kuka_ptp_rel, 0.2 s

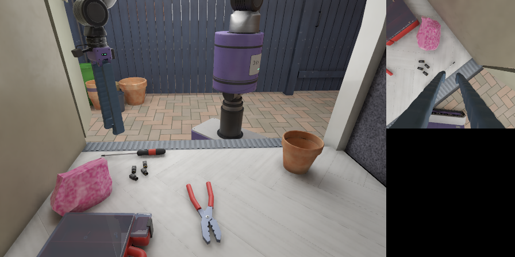R joints 93 66 69 0 46 -2, -15 -875 637, 0 0 -100, -100 1 0, 46. Torso joints 105. Camera 758 -1225 1043, -60 64 -47, 73 68 0

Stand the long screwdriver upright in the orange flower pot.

PTP_REL {A1 -0.23, A2 1.45, A3 -2.22, A4 -0.01, A5 1.20, A6 8.73}
